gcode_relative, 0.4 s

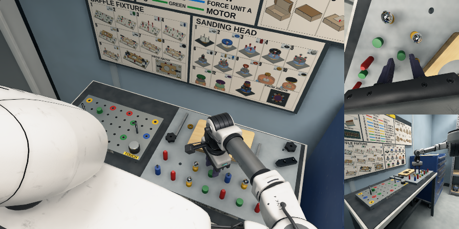R 611 -133 65, 0 0 -100, 70 71 0, 36. Base. Camera 97 -208 887, 62 27 -74, 39 -92 0

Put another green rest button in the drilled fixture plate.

G91 G1 X-0.4 Y0.7 Z-13.4
